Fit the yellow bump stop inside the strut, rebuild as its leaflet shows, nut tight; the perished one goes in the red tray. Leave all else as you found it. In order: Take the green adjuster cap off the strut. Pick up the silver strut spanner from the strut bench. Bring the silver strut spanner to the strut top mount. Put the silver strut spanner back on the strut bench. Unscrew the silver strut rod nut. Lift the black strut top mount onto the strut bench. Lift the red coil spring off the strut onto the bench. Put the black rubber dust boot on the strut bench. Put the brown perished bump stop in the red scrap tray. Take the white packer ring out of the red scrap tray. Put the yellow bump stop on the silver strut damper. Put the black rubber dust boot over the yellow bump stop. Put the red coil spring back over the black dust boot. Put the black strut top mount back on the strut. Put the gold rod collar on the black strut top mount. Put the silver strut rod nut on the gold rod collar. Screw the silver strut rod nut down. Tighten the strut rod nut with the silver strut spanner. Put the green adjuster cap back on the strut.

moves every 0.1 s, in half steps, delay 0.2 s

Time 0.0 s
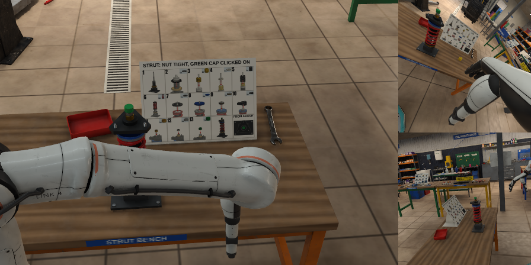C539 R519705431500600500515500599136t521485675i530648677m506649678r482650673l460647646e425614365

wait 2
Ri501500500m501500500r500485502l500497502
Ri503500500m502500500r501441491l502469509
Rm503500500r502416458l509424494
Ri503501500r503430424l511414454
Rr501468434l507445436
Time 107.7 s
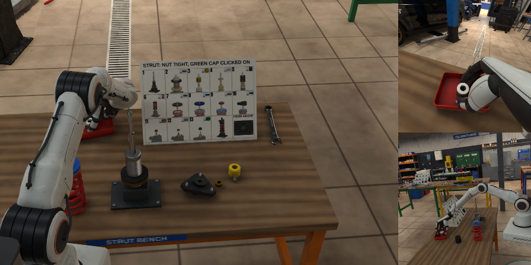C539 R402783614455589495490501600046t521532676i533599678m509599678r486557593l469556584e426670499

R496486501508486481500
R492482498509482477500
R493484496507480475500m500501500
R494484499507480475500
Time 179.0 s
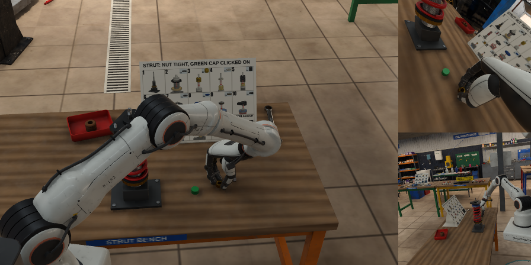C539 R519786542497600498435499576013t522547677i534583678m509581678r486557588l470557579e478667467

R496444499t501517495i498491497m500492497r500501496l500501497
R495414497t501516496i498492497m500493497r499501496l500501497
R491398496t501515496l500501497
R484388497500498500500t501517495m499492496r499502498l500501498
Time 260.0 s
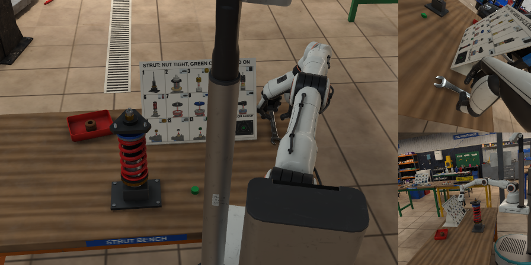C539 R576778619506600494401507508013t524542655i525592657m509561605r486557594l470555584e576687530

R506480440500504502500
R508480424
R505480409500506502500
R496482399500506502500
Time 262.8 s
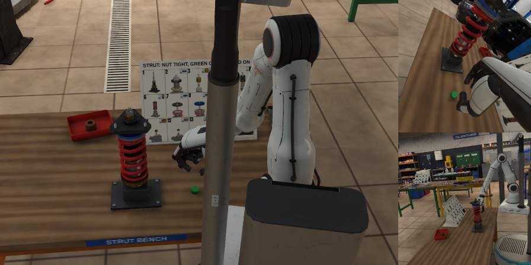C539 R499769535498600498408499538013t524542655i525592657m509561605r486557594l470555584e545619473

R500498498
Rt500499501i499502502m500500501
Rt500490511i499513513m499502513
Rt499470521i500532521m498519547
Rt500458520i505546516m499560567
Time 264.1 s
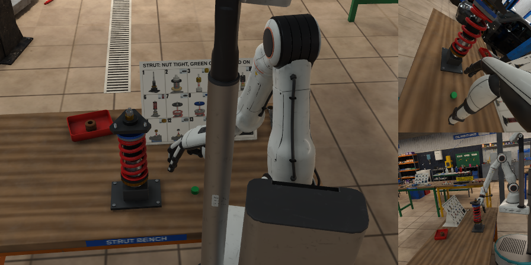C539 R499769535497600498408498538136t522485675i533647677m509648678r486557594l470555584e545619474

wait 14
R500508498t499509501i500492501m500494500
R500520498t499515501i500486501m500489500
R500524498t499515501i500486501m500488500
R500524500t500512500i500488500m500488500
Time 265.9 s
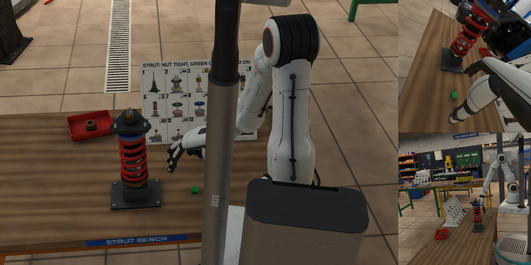C539 R499771534497600498408499538133t522490676i533643678m509646678r486557594l470555584e545619474

R502522500t500512500i500489500m500488500
R502522498t500513500i500489500m500488500
R503522496t500513500i500489500m500488500
R503524496t500511500i500489500m500488500
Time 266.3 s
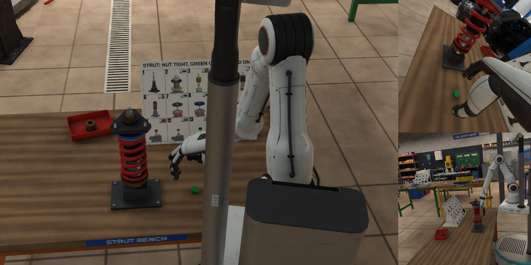C539 R499776535498600498408499538099t521507677i533626678m509629678r486557594l470555584e544621480

R502524498t500509500i500489500m500488500
R502526498t500509500i500488500m500488500
R502526498t500509500i500488500m500488500
R502526498t500509500i500488500m500488500
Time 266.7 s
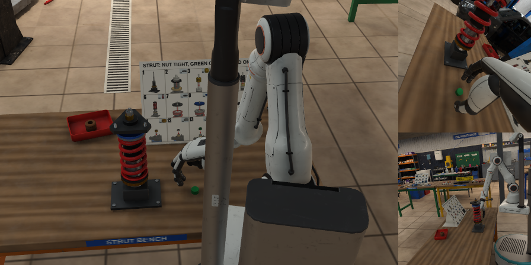C539 R499782534498600498408499538070t521521677i533612678m509614678r486557594l470555584e543624486

R500516498t500509500i500494500m500488500
Rt500509500i500494500m500495500
Rt500504500i500494500m500495500
R500504500t500506500m500495500
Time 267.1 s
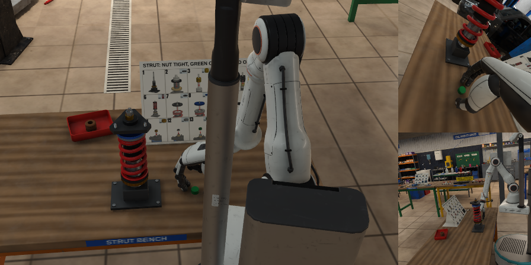C539 R499786534498600497408499539049t521529677i533599678m509599678r486557594l470555584e542626490

Rt500507499i500494500
Ri500494500m500495500
Rt500508499i500494500m500495500
Ri500494500m500495500
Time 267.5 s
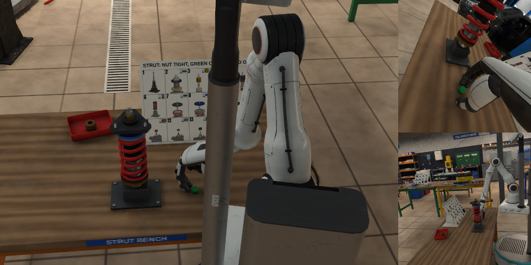C539 R499786534499600497408500538040t521531677i533592678m509593678r486557594l470555584e542626490

Rt500506500i500494500m500495500
Rt500507500i500494500m500495500
Rt500507500i500494500m500495500
Rt500509499i500494499m500495500
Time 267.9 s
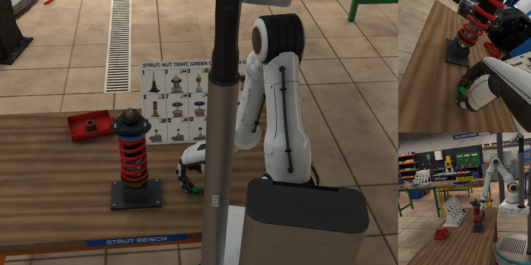C539 R499786534499600497408500538030t521534677i533584678m509587678r486557594l470555584e542626490

Rt500509499i500493499m500495500
Rt500510499i500494500m500495500
Rt500504499i500499500m500495500
Rt500505499i500499499m500499499
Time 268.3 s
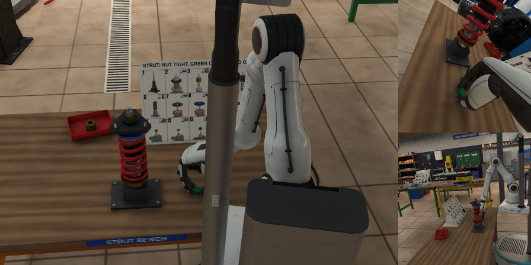C539 R499786534499600497408500538019t521538677i534577678m509581678r486557594l470555584e542626490

Rt501514497i499495498m500496498r500501498l501500499
Rt502523494i498491497m500493496r500500496l501501496
Rt503530492i497488496m499489495r500500496
Rt502528492i497488495r500500496l501501496
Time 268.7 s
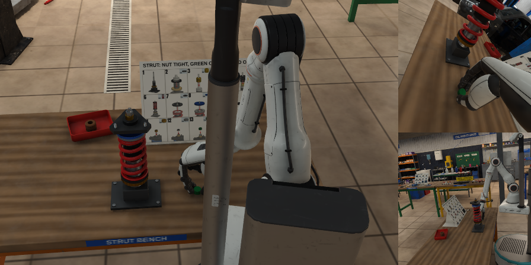C539 R499786534498600498408499538018t521538677i534576678m509579678r486557593l470555584e542626490

Ri497487495m499488494r500500496l501501497
Rr500500496l501501497
Rr500501496l500501497
Rr499501496l500500497
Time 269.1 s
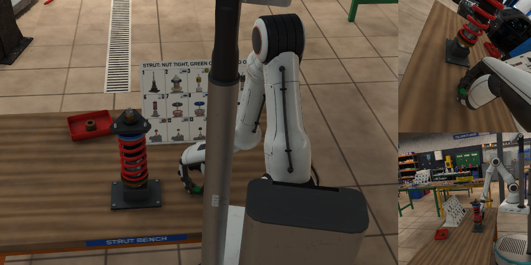C539 R499786534498600498408499539015t521541677i534575678m508579678r486557587l470557578e542626490

Rr499501496l500501497
R502498498
R500488498r500501497l500501497
R500468500
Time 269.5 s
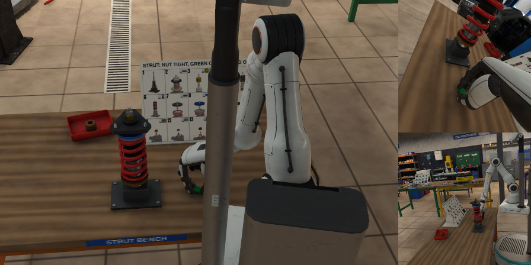C539 R499786534498600498408499539014t521541677i534575678m508579678r486558582l470558575e542626490

R500446500r500502498
R502426500
R502406500
R500392500r499502499
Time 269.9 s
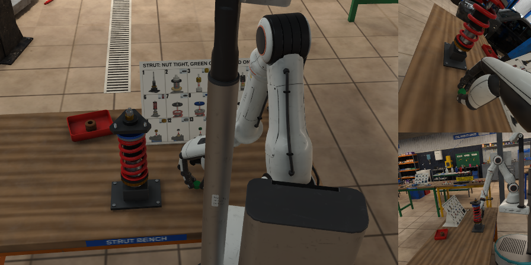C539 R499778534497600498408498538014t521541677i534575678m508579678r486559580l469559572e543623484

R498386500
R498384498
R498386498496498499500
R495386497
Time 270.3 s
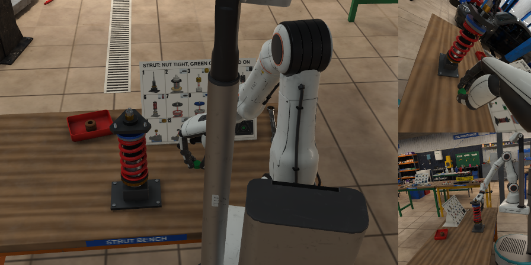C539 R498754534497600499408498539014t521541677i534575678m508579678r486561579l469559572e548616461

R492386498498498500500
R492386498498498500500
R492384500
R485388501498496500500
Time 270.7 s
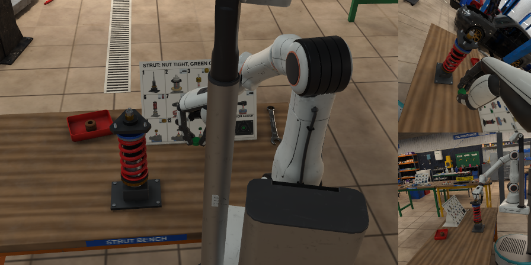C539 R497730534497600499407498537014t521542677i534575678m508579678r485561579l469559572e552614442

R474396499498490500500
R450410496498488500500
R422438492496488499500
R404458490498496500500
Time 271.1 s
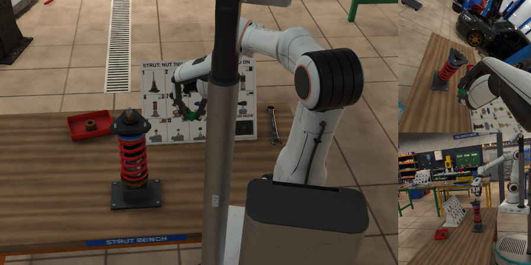C539 R492707534497600499406498533014t521542677i534575678m508579678r485561579l469559572e554615433

R398460489500510502500
R404458488500524502500
R412462490500534502500
R414468490501534504500
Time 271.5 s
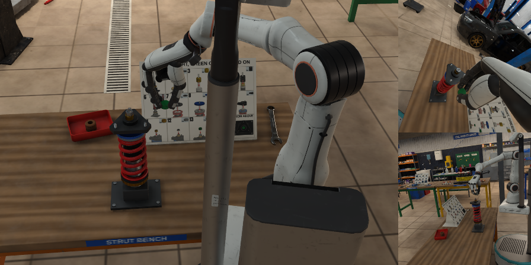C539 R472697532499600497406500535014t521542677i534575678m508579678r485561579l469559572e555615437

R414476490503526505500
R424492490503518505500
R457518493
R487530495
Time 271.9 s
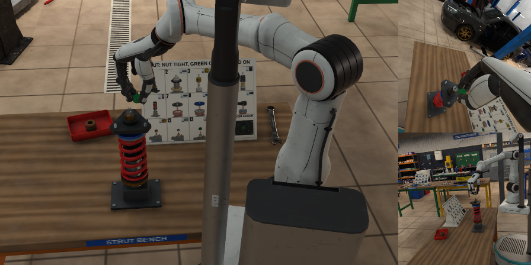C539 R453692530498600498416500555014t521542677i534575678m508579678r485561579l469559572e555615441

R500516498
hold
R502498500
hold
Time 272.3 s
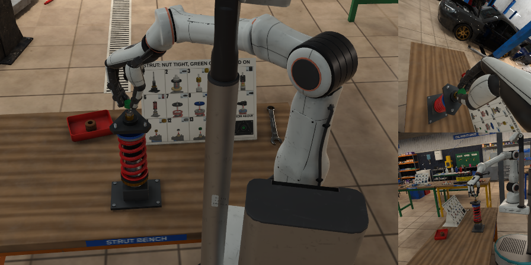C539 R450696530497600498417499556014t521542677i534575678m508579678r485561579l469559572e554614443

Ri496487494
hold
hold
R504500501
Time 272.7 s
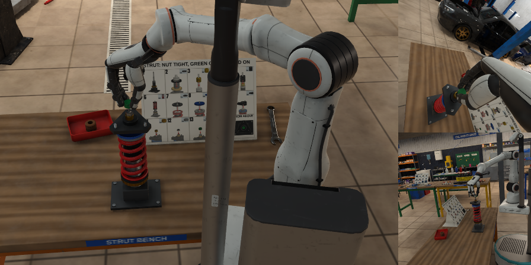C539 R450696530497600499417498556014t521541677i534575678m508579678r485561579l469559572e554614443

hold
hold
hold
R500502500
R500508502
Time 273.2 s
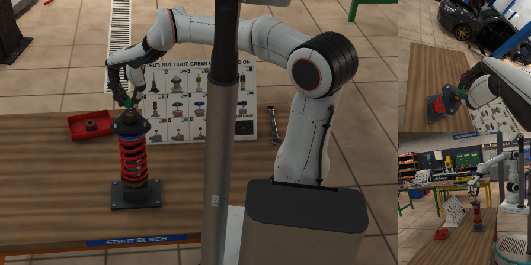C539 R450696530497600499417498556014t521541677i534575678m508579678r485561579l469559572e554614443

R500512502
R502510500
R502506498
hold
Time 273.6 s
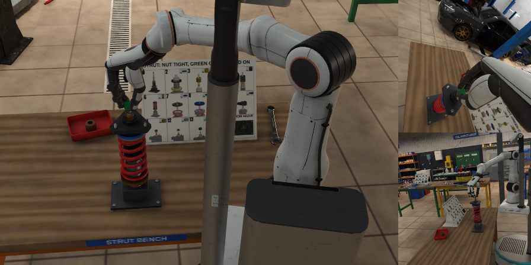C539 R449698530497600499417498556014t521541677i534575678m508579678r485561579l469559572e553614444

hold
R504502499
hold
hold
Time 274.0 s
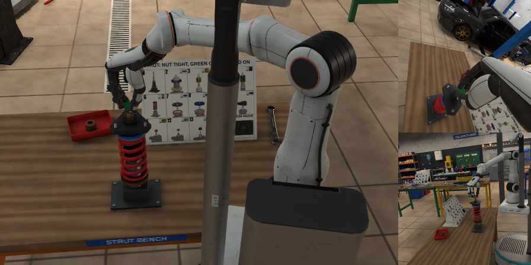C539 R449699530497600499417498556014t521541677i534575678m508579678r485561579l469559572e553614444

hold
hold
R504502501
R502508500
R502512500
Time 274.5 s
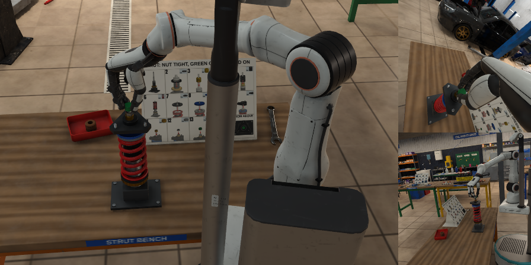C539 R450699530497600499417498556014t521541677i534575678m508579678r485561579l469559572e553614444

R502512502
R504510501
R504510501498500500500
hold
